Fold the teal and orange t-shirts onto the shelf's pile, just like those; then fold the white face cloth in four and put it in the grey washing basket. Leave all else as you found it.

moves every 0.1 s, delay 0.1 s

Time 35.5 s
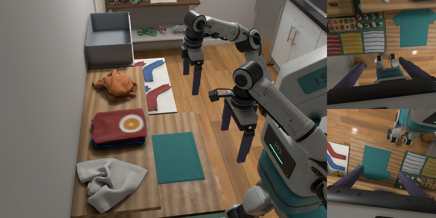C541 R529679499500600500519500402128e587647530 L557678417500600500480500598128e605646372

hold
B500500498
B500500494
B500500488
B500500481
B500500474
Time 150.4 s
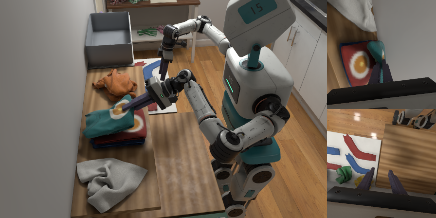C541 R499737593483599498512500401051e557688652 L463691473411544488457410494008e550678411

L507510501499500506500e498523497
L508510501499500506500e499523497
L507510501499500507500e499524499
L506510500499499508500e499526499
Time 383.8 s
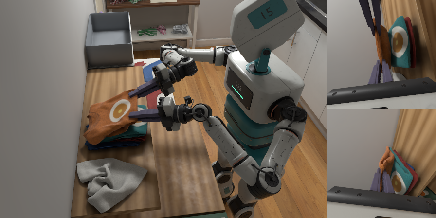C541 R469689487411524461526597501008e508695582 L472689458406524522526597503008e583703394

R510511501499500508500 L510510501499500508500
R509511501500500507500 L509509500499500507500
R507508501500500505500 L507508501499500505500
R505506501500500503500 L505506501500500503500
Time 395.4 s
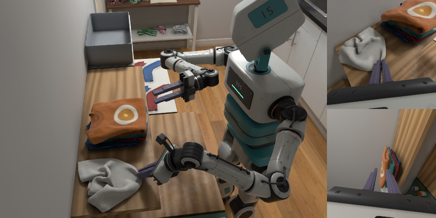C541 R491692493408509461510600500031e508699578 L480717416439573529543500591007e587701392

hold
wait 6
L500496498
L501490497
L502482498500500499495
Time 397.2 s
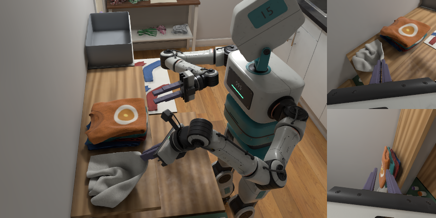C541 R491692493408509461510600500031e508699578 L486687415441574533548499588004e581686395

L509469502501505502500
L510470502501505501500
L511470501501505501500
L513469503501506502500e501482504
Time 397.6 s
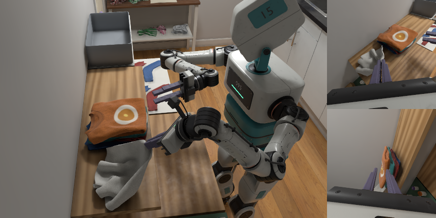C541 R491692493408509461510600500031e508699578 L490673415442572539554499584004e580679397

L516469505501506502500e503481503
L519470506502506502500
L520472509502507502500
L522476510501507502500
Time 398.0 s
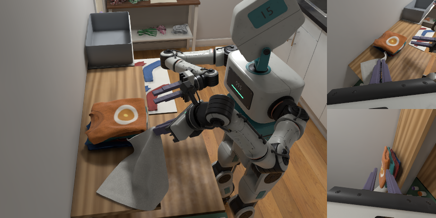C541 R491692493408509461510600500031e508699578 L498660418444569546562499578004e581671398

L524481511501506502500
L524487513501505501500e511498494
L523492515501504501500e515499491
L522494520501504501500e512502492
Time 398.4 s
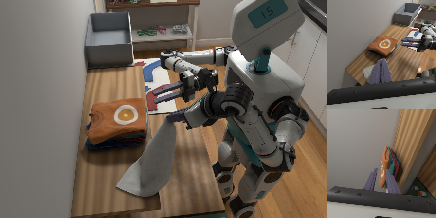C541 R491692493408509461510600500031e508699578 L510653425446567551568500573004e586670395

L521496523501504500500e509505494
L520497525501504500500
L519498525501504501500
L514499520
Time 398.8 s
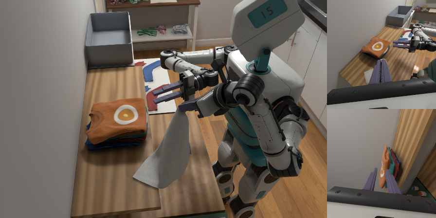C541 R491692493408509461510599500031e508699578 L518652434447566554571500570004e589672393

L509500514501502500500
hold
L501499502
L500499500
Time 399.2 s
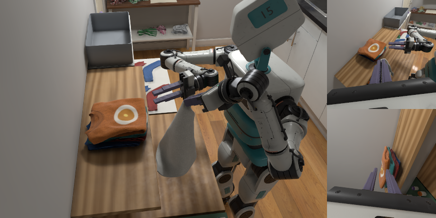C541 R491692493408509461510599500031e508699578 L520652438448565555572499569004e590673392

hold
hold
hold
hold
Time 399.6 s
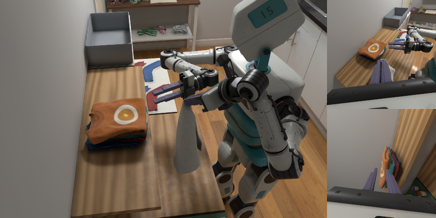C541 R491692493408509461510599500031e508699578 L520652438448565555572499569004e589673392

hold
hold
hold
hold
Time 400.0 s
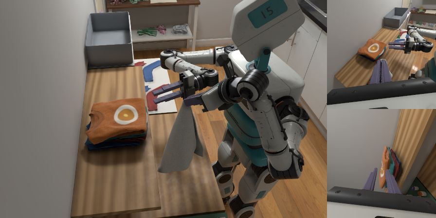C541 R491692493408509461510599500031e508699578 L520652438448565555572499569004e589673392

hold
hold
hold
hold
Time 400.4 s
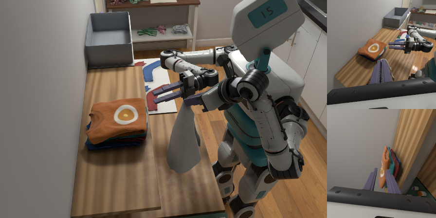C541 R491692493408509461510599500031e508699578 L520652438448565555572499569004e589673392

hold
hold
hold
hold
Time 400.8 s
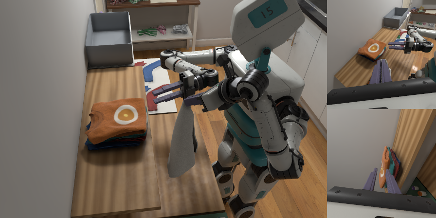C541 R491692493408509461510599500031e508699578 L520652438448565555572499569004e589673392

hold
hold
hold
hold
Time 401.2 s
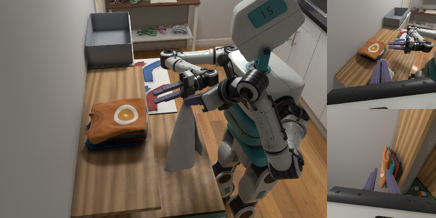C541 R491692493408509461510599500031e508699578 L520652438448565555572499569004e589673392

hold
hold
hold
hold
